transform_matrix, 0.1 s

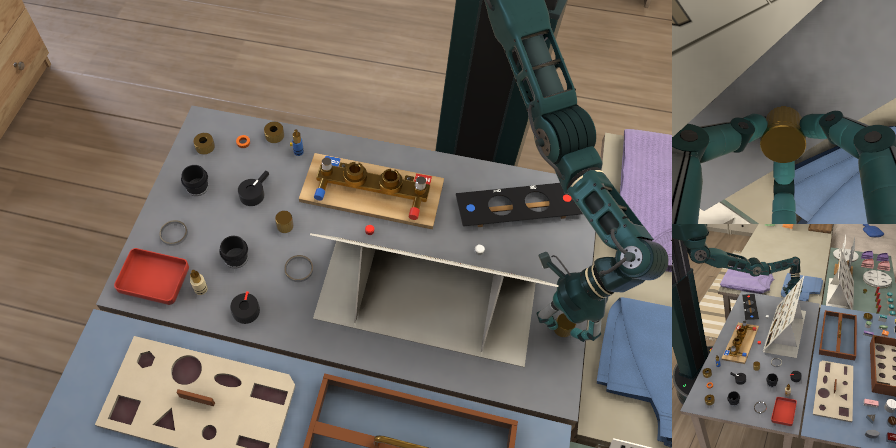R 519 346 37, 0 0 -100, -54 84 0, 31, tips 0 -24 152, 20 12 152, -20 12 152. Base. Camera 1197 227 1321, -46 -25 -85, -43 90 -3
matrix: -0.843 -0.538 0.000 0.519 -0.538 0.843 0.004 0.346 -0.002 0.003 -1.000 0.037; gripper: 0.031; thumb: 0.000 -0.024 0.152; index: 0.020 0.012 0.152; middle: -0.020 0.012 0.152
base: 0.000 0.000 0.000

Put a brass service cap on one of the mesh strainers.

matrix: -0.818 -0.575 0.000 0.510 -0.575 0.818 0.004 0.353 -0.002 0.003 -1.000 0.047; gripper: 0.016; thumb: 0.000 -0.016 0.149; index: 0.010 0.005 0.147; middle: -0.010 0.006 0.147
